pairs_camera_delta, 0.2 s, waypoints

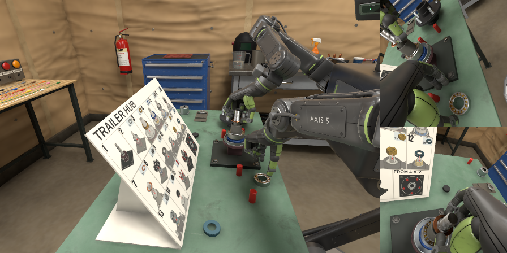R 154 -16 709, -13 95 28, -69 -29 66, 19, tips 17 23 106, 17 69 108, 6 45 63, -10 42 57, -22 41 52. L 209 107 603, 2 90 43, 12 42 -90, 53, tips 15 -13 125, 24 -81 125, 6 -81 126, -10 -40 66, -21 -39 60. Base. Camera 423, -2 -90 -43

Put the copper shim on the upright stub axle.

R: position x=+0 y=+4 z=+0 rotation rx=+0.2 ry=+0.0 rz=-0.3 grip=-15 thumb thumb_x=+0 thumb_y=+2 thumb_z=-1 index index_x=+1 index_y=-5 index_z=-2 middle middle_x=+0 middle_y=-1 middle_z=+1 ring ring_x=+0 ring_y=+0 ring_z=+0 little little_x=+1 little_y=+0 little_z=+0 | L: position x=+0 y=+0 z=+0 grip=+1 thumb thumb_x=+0 thumb_y=+0 thumb_z=+0 index index_x=+0 index_y=+0 index_z=+0 middle middle_x=+0 middle_y=+0 middle_z=+0 ring ring_x=+0 ring_y=+0 ring_z=+0 little little_x=+1 little_y=+0 little_z=-1 | base forward=+0 left=+0 turn_left=+0.0
